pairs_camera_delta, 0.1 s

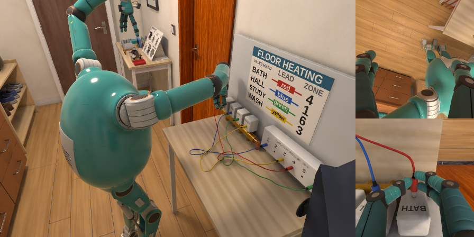R 245 -71 1319, 2 83 55, -41 -50 77, 5, tips 0 -13 145, 12 7 146, -12 10 147. L -257 -468 1203, 3 83 55, 63 41 -66, 126, tips 0 75 145, 12 -74 147, -12 -74 147. Base. Camera 786, -3 -83 -55

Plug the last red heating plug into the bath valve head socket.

R: position x=+14 y=-3 z=+2 rotation rx=+0.2 ry=+0.2 rz=-0.2 grip=-4 thumb thumb_x=+0 thumb_y=+18 thumb_z=-9 index index_x=+0 index_y=-13 index_z=-6 middle middle_x=+0 middle_y=-16 middle_z=-7 | L: position x=+1 y=+0 z=+0 | base forward=+0 left=+0 turn_left=+0.0
